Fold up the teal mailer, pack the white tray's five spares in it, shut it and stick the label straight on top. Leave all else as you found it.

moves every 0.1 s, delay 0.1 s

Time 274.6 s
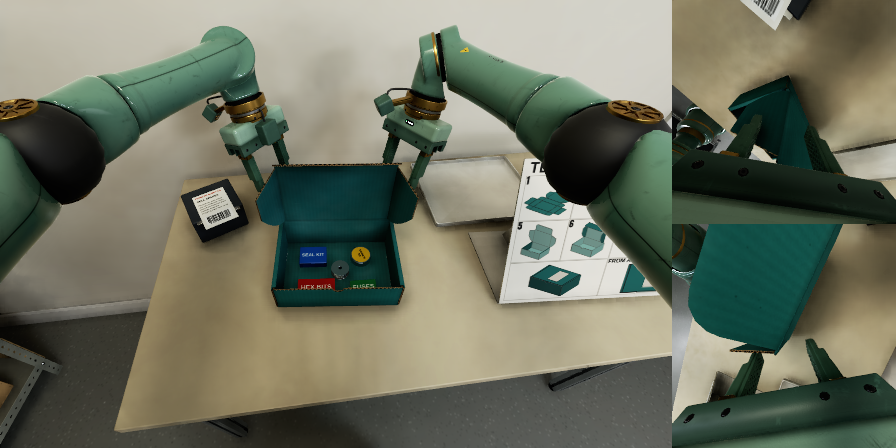C550 R530604366479596481438502579060e561545310 L470605363521596479557505582060e432545309 E500550

R491496490502500501500 L509496490502500500500
R493498489502500500500 L508499489
R495500488502500500500 L506501488502499500500
R497503488503501501500 L504502488503500500500
R498504487503501501500 L502503488503500499500
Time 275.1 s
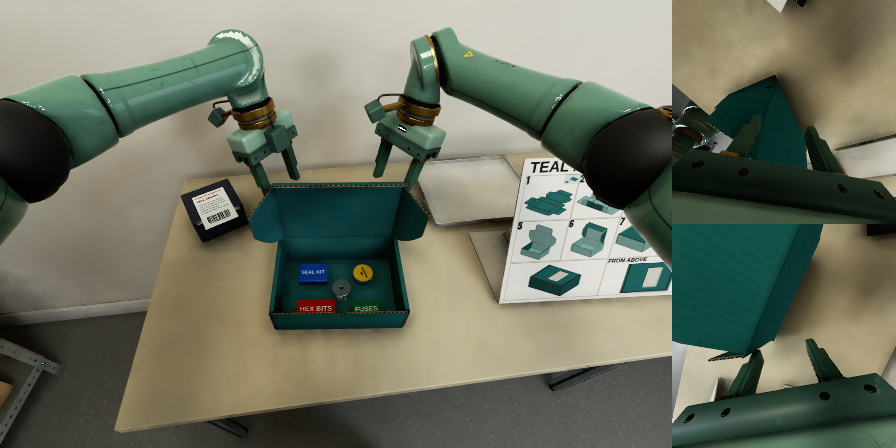C550 R526603361478596485438499579060e572546309 L474604358520597483556503583060e425544308 E500550

R499504488503500500500 L501504489503500499500
R499505490503500500500 L501505490503500500500
R499505493502500501500 L501504492502500500500
R499503495501500501500 L501502495
R499502497 L501502497
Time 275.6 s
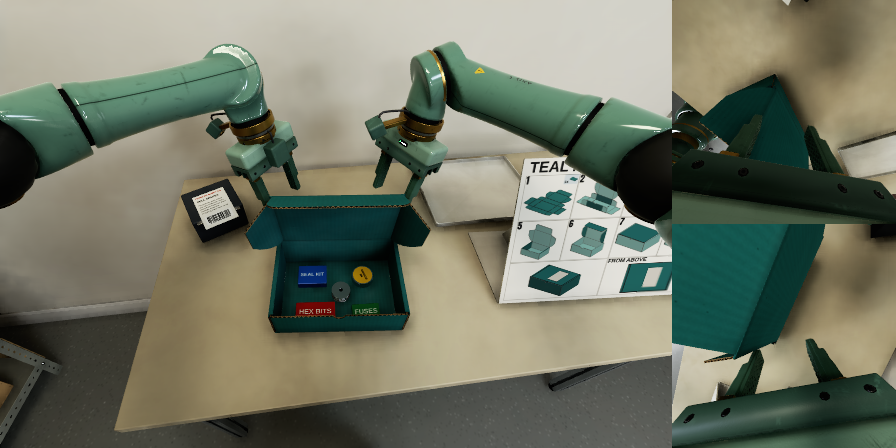C550 R526606356478597490438494578060e581549307 L474606353520597488557498582060e417544307 E500550

L500501499
hold
L500500500501499500500
hold
hold
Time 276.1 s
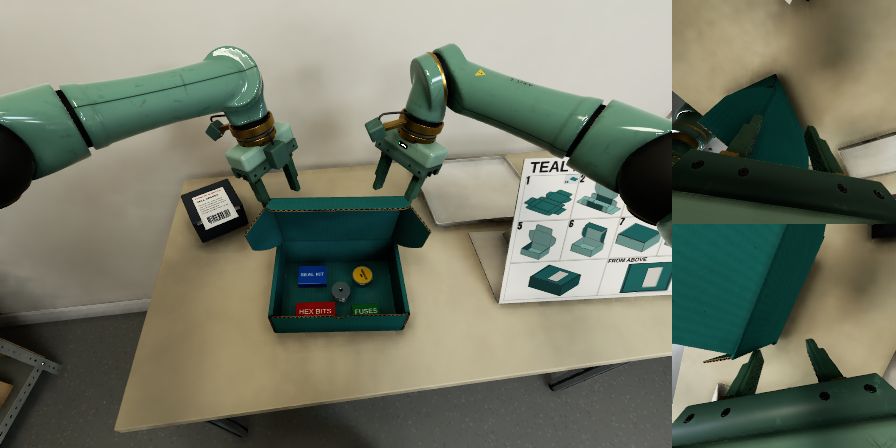C550 R526606355478597490438494578060e582549306 L474606353520597489556498583060e416544306 E500550

R502500499501500500510 L498500499500500499510
R506500499 L494500498
R509499499 L490498498500500500500
R511498498 L489497497
R511498496 L490498495501501500500
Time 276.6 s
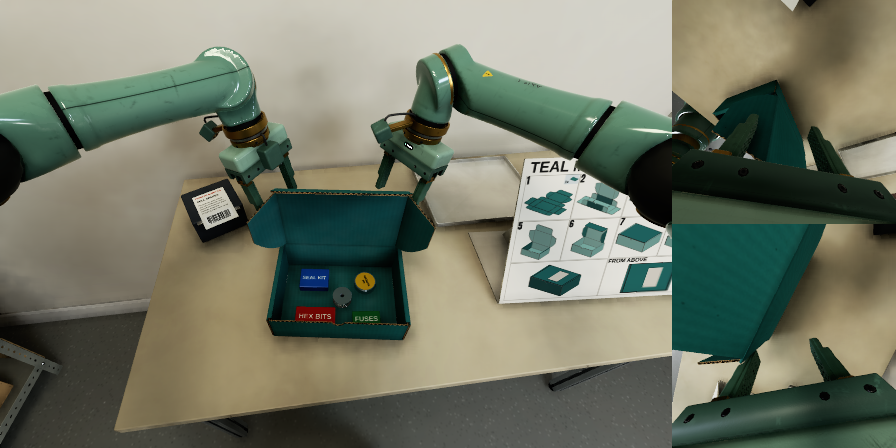C550 R528606355478597490438494578070e584549306 L471606352521597489556498583070e414544306 E500550

R509498493501499500500 L492498493501502500500
R506499490502497501500 L494498490502502500500
R503499488503496501500 L496498488503503500500
R503499488503496500500 L497499488503504500500
R503498488503496500500 L498499489503504499500
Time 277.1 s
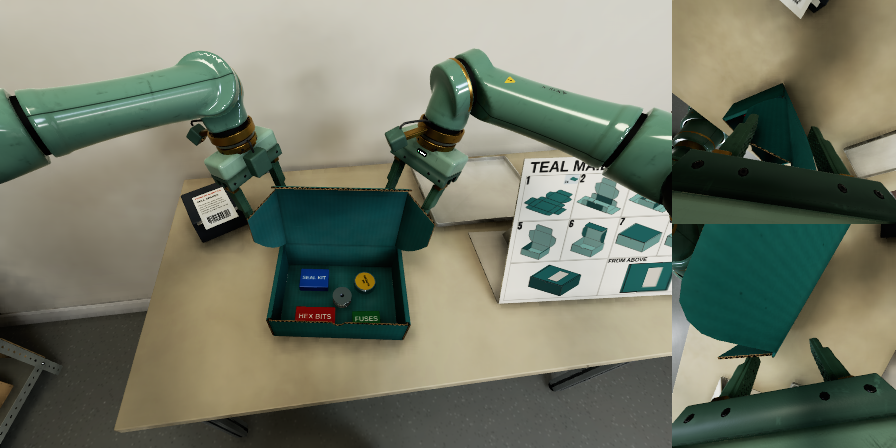C550 R532605351478597493435490575070e591550303 L467605348520598492560494580070e407543303 E500550

R502499489502496501500 L498500488502504499500
R501499489502496501500 L498500488502503500500
R499498490502497500500 L502499490502503500500
R495498492502498500500 L505498493502503500500
R492498495 L508498495
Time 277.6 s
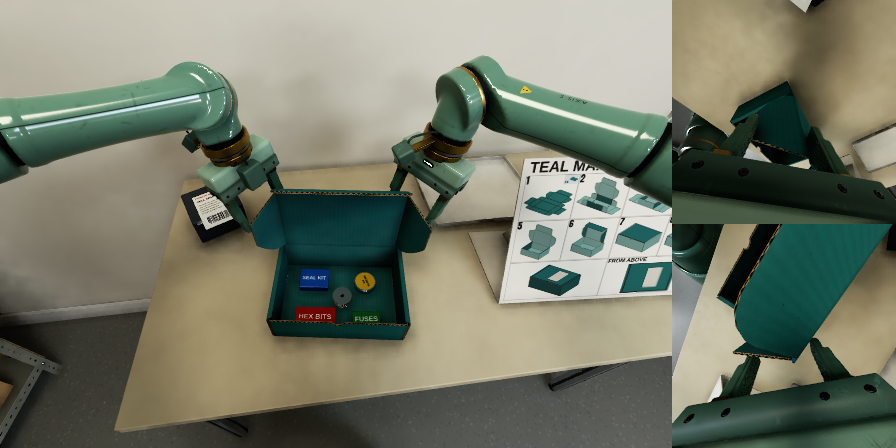C550 R532605345477597496430487570070e597550300 L467605342521598495565490575070e401543300 E500550

R490497497501499500500 L511499497501500500500
R489497497502500500500 L512498498
R488497496 L511498497502500500500
R489498496502500500500 L510498496503500500500
R490499496503500500500 L510499496503500500500
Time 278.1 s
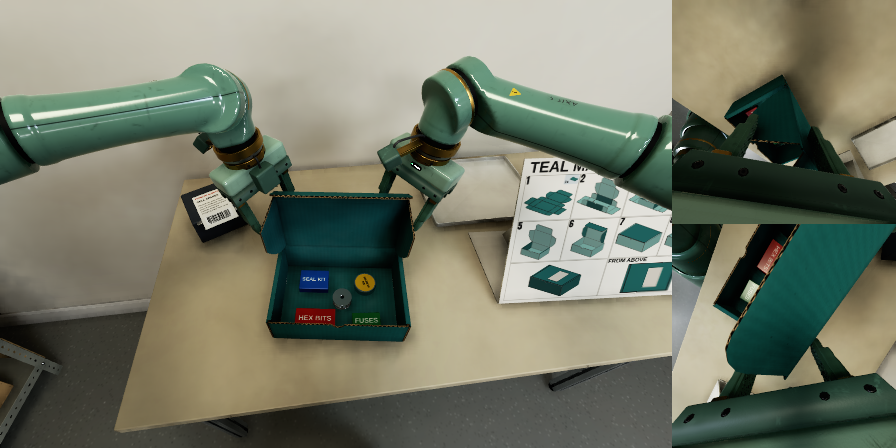C550 R527604343478597499429485569070e595550301 L473605341520598498565488575070e403543301 E500550

R493500496502500501500 L508499497
R495500497501500501500 L506499497502500500500
hold
hold
hold
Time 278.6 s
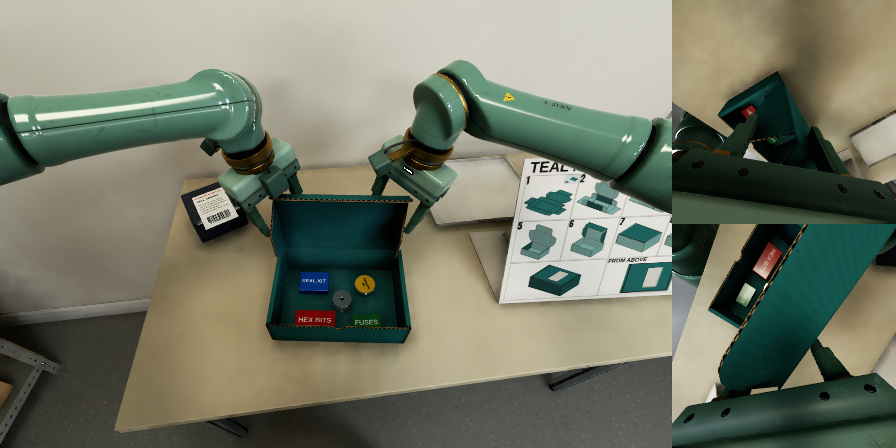C550 R524604342477597502429482568070e594551301 L476605340520598501566486574070e405543302 E500550

hold
R500500497500501500500 L501501499500501499500
R501501495501502500500 L502503498500502499500
R503503493501503500500 L503505496501503500500
R504505491501504500500 L504506495502503500500
R502505491502502501500e508509495 L503506493503502500500
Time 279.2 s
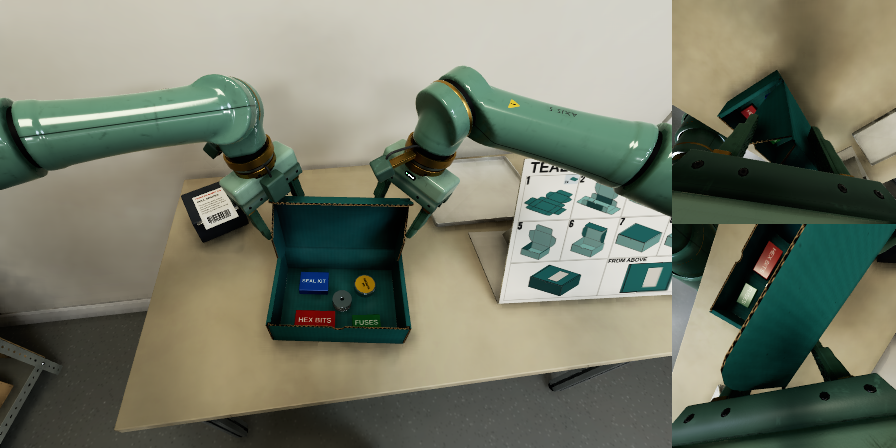C550 R525605340478597503431482571070e596551300 L477606339520598501568485572070e405543302 E500550

R501505492503501501500 L501505492504500500500e495500498
R500506492504501500500 L500506493504500500500
R499507493504500499500 L500506493504500499500
R499508492504500500500 L500507492503500500500
R499507492504500500500 L500507492503500500500
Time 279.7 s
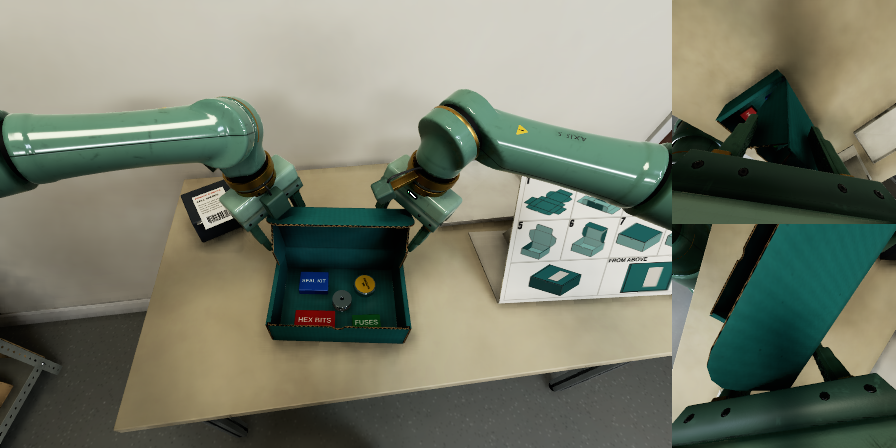C550 R525608336478597510432477570070e599554298 L477609335521597508569479570071e402544301 E500550

R500506493504500500500 L501507493504500500500
R499506493504500500500 L500507493504500500500
R500506494504500500500 L500507493503500500500
R500506495503500501500 L500507494502500500500
R500505496503500501500 L500506495502500500500
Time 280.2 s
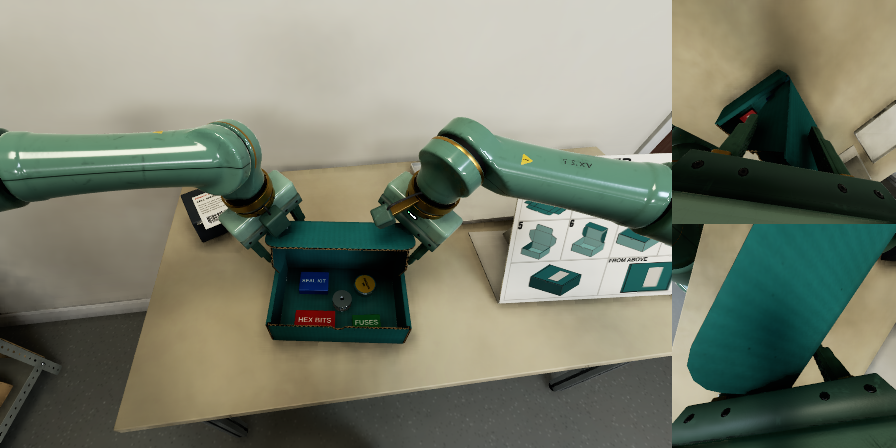C550 R525612332478596517432472568070e602557296 L477612332521597515568474568071e400546299 E500550

R500503496502500500500 L500505496
hold
hold
R500500500
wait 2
R499501499 L500503498501500501500
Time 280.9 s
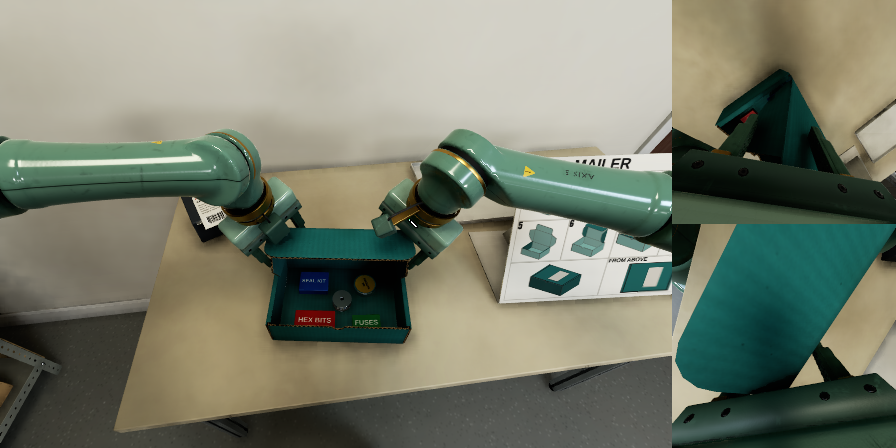C550 R525613331478596519432471568070e603558294 L477614331521596516568473568070e399547298 E500550

R499503498 L501505497
R499506497501500500500 L501507496500500500500
R499507496 L501508495
R500508496 L500509495
R500508496501500500500 L500509496
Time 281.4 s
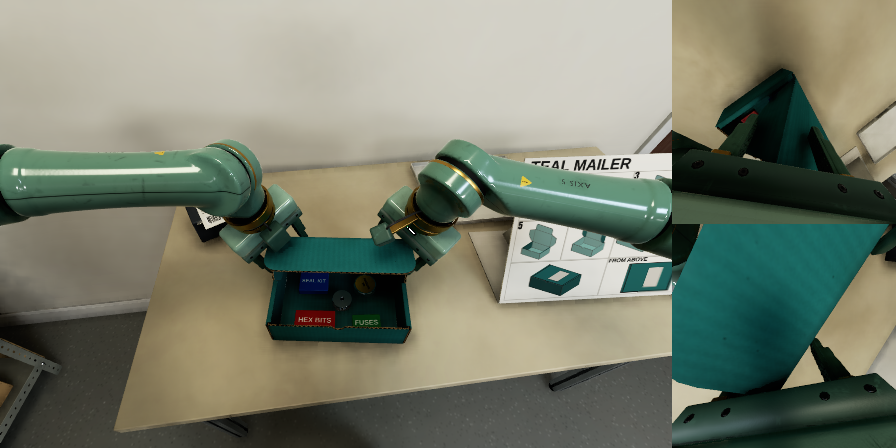C550 R525616330478595520432470567070e603559294 L477616329521596518568472568071e399549298 E500550

R501508496 L499510496500500501500
R502509496 L498511496501500501500
R503509497 L498510497
R503508498501500500500 L497509498
R503507498 L496508498500500500500
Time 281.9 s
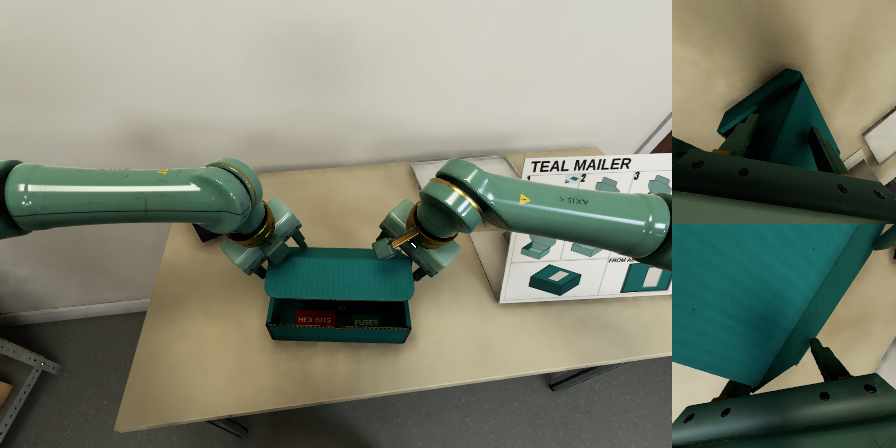C550 R526621328478595521432469567070e604562292 L476621328521596519568472567071e398552297 E500550

R503506498 L496508498
R502505499 L497506499
R502504499 L498504499
L498503499
hold
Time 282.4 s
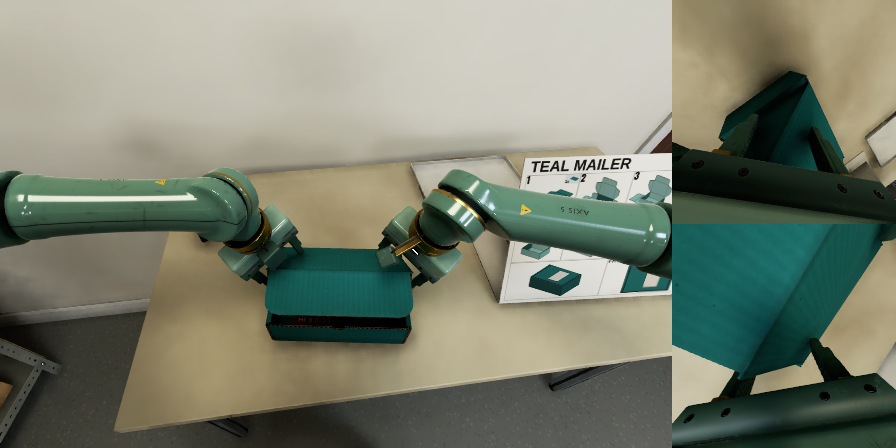C550 R527623327478595521432469567070e605564291 L475624327521596519568471567070e397554296 E500550

R500500500501500500500
L500500499
R500499499500500500500
R500498499500500500530 L500500499500501500500
R502493500 L500500500500503501500
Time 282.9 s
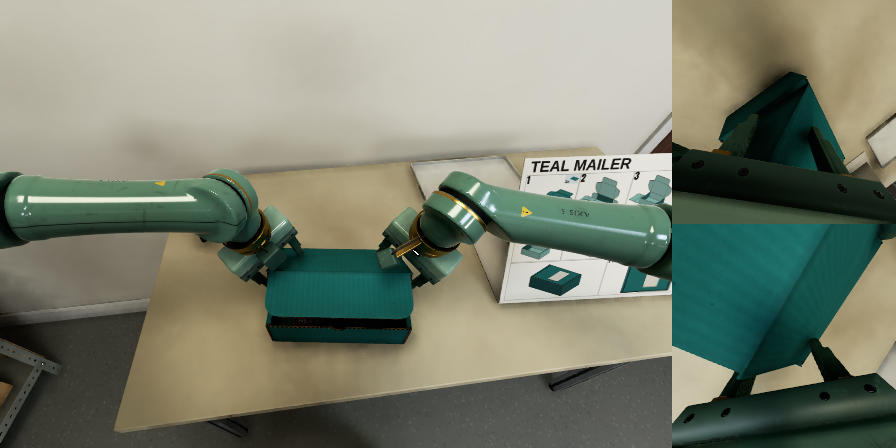C550 R528623327478595522432469567071e605564290 L474624327521596519568472567070e397554296 E500550

R504486500500501500500 L500499501500505502500
R505477498499504500500 L499499501501508503500
R504471495498507499500 L499499502501510503500
R503471492497512499500 L499499503501511503500
R502474490496516498500 L499499503501511504500
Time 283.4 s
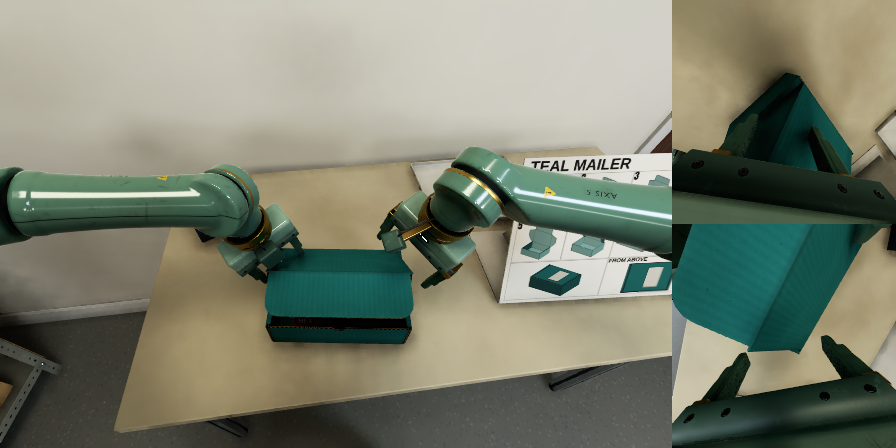C550 R529612326480595522438470572100e607559291 L474624328520596518578474557070e397553296 E500550

R502475488495517498500 L499499503500511504500
R500476487496517498500 L498499503500512503500
R495481488496517498500 L499499503501512503500
R489487490495517498500 L498499503501511503500
R481494492495517498500 L499499502500511503500
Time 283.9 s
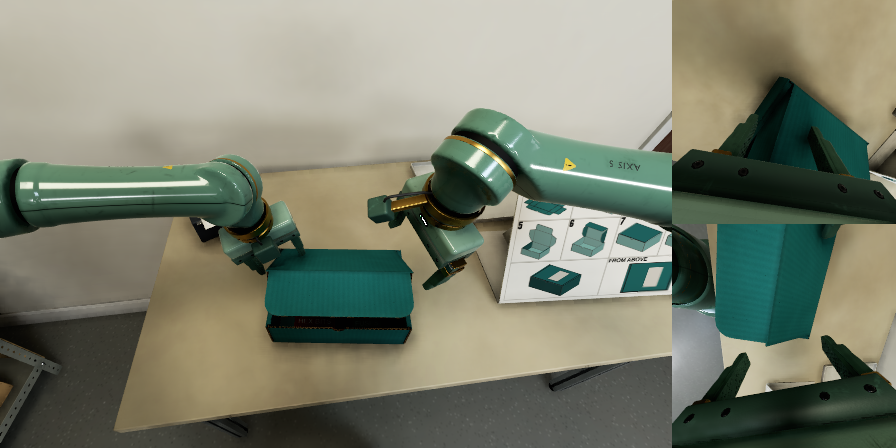C550 R529600320490598520464478591100e605553295 L473623331517597515590478538070e399552298 E500550

R474500493496517498500 L499499502500511503500
R471503492496516498500 L500499503500511503500
R471504493496516498500 L500499503501511502500
R473507494497514499500 L500499503501510502500
R476509495498511499500 L500499503500509502500
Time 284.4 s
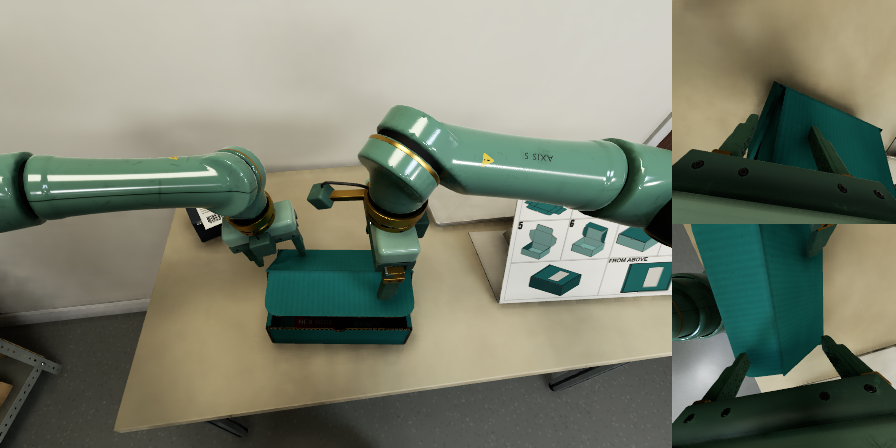C550 R513602315499599513496487599100e585555304 L473623333515598512597483517070e401551299 E500550

R483510497498506500500 L501499502500507502500
R490510499 L501499501500505502500
R496510500 L500499500500503501500
R499509501
R500508501
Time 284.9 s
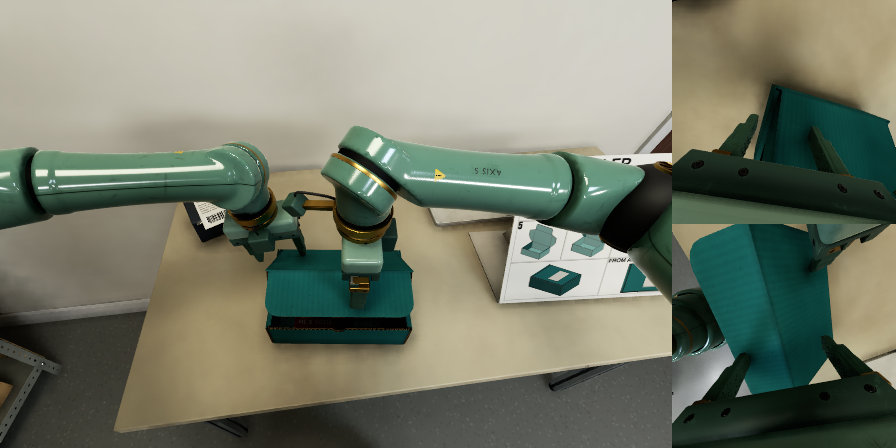C550 R507607315500599511501489599100e579559305 L473622334514599510599485508070e402551299 E500550

R500508502
R500508502
R500507503
R500507504
R500507505
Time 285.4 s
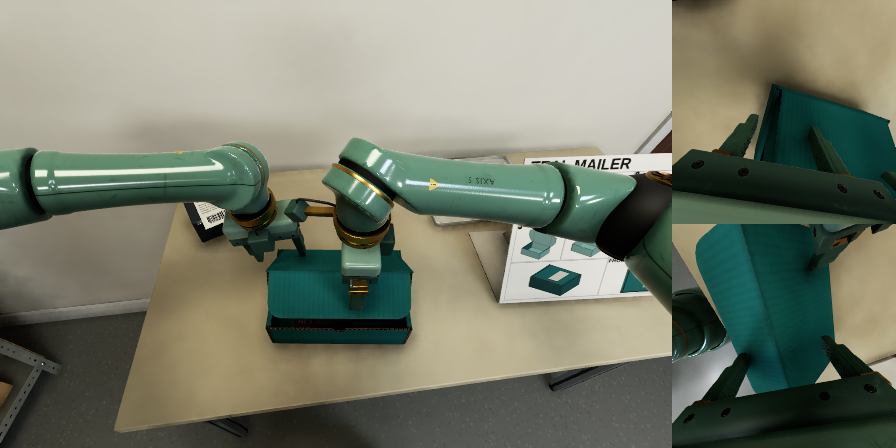C550 R508611317500599511501489599100e579561304 L473622334514599510599485508070e402551300 E500550

R500506506
R500506506
R500506506
R500506506e500496501
R500505506
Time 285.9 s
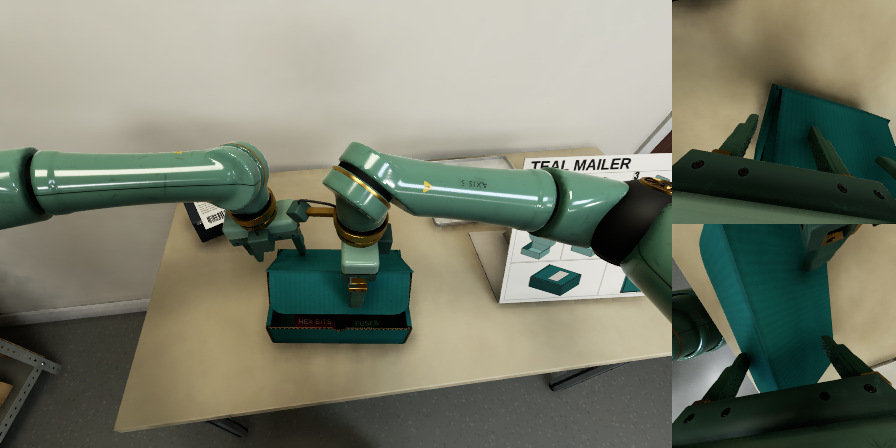C550 R508614319500599510501490599100e579562304 L473622334514599510599485508070e402551300 E500550

R501503505
R501502504e500497501
R501502504
R500501504
hold
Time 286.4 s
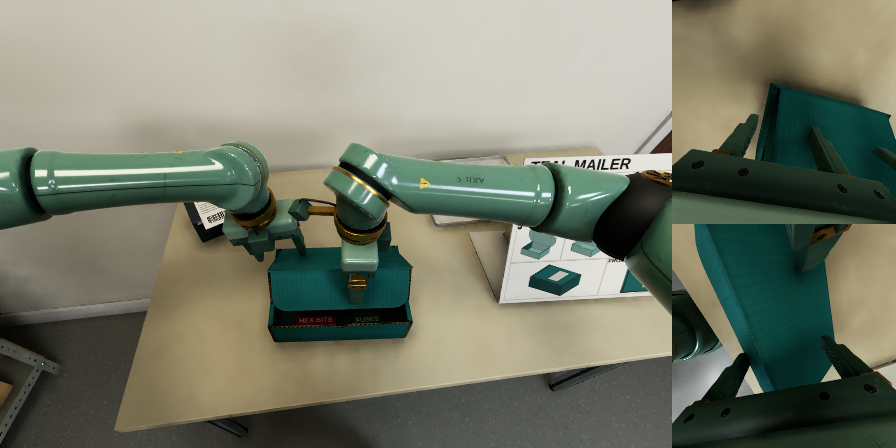C550 R508616321500599511501489599100e579561305 L473622334514598510599485509070e402551300 E500550

hold
hold
R500501501497499500500
R499503501493498499500
R499504501491498499500
R499504501491498500500
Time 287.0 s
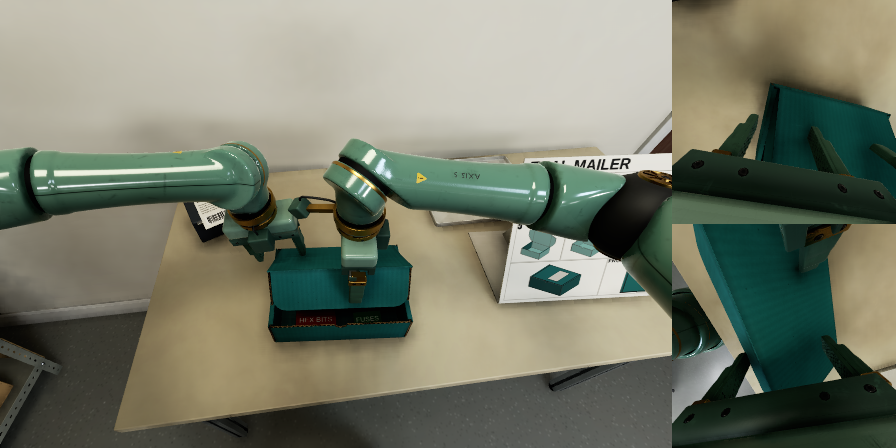C550 R507616322500600505499495600100e578561305 L473622334514598510598485509070e402551300 E500550

R499504501491498500500
R499503500493499500500
R499502500495499500500 L500500500
R499501500497499501500 L500498502
L498493504
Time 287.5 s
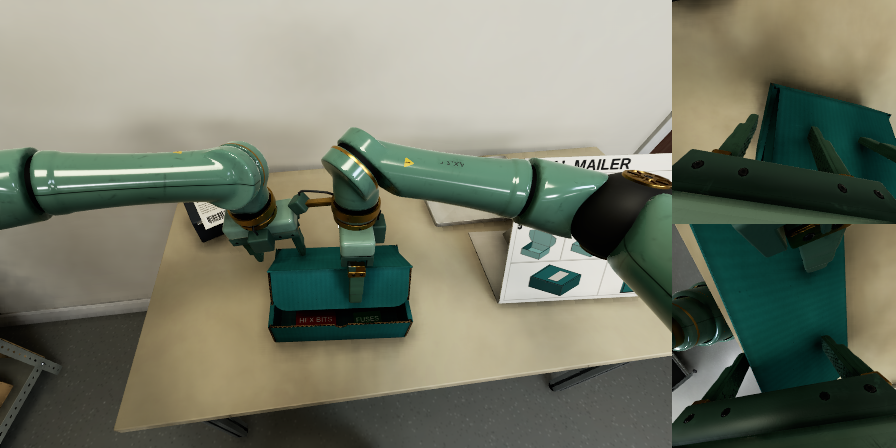C550 R507618321501599489496511599100e574561305 L473622334514598510599485509070e402551299 E500550

R500500501500500500500 L494488506
L488484505
L484483504
L485486502
L489491501
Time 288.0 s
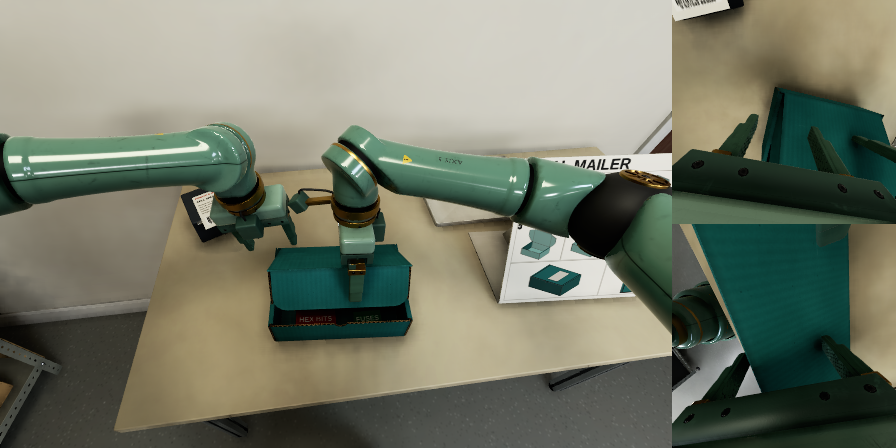C550 R507618322501599487495513599100e574561306 L468616336514598510599485508070e398547298 E500550

hold
L499499500
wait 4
L500500500
hold
L500501500
hold
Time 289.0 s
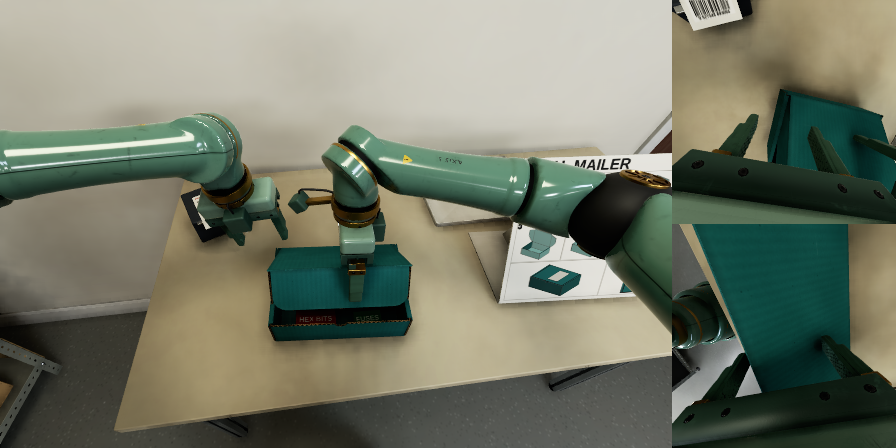C550 R507618322501599488495512599100e574561306 L465614337514599510599485508070e396546297 E500550

hold
R500502500503500500489 L500499500
R500504500505500500500
R500506500506500500500
R500507500506500500500
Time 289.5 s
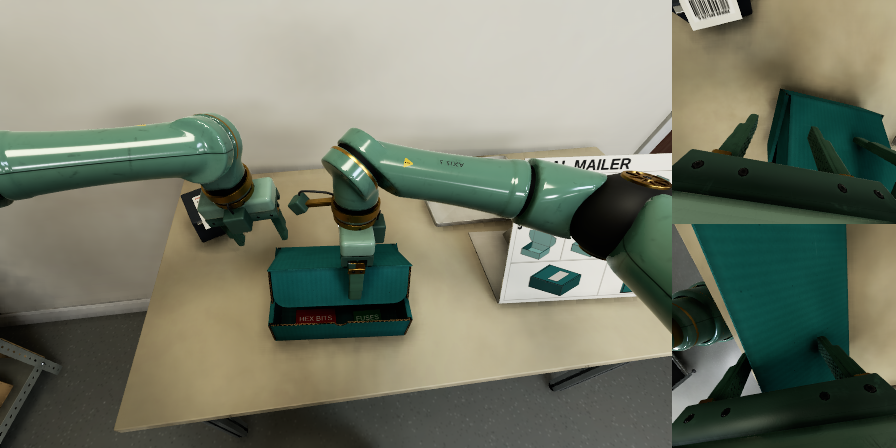C550 R507619322501600491495509600090e575562305 L465614337514599510599485508070e396546297 E500550

R500507499507500500500
R500507499507500501500
R500506498506500501500
R500505498504500500500
R500504499503500500500
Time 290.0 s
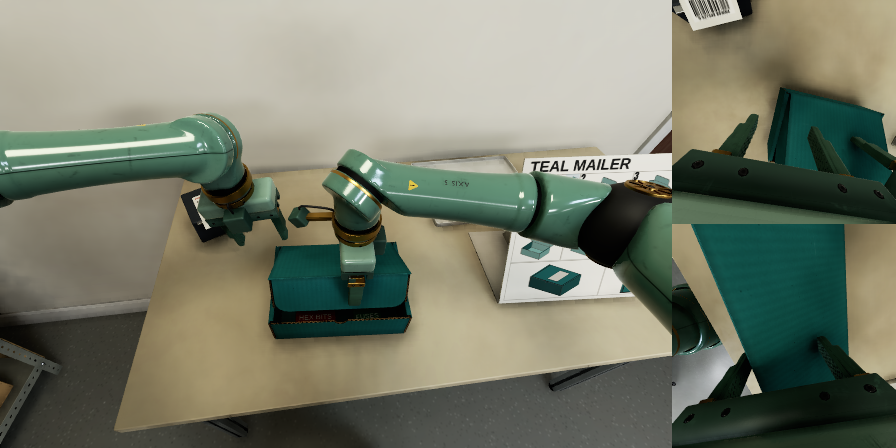C550 R507622321500600504496496600089e577564304 L465614337514599510599485508070e396546297 E500550

R500504499503500500500
hold
hold
hold
R500502499501500500496
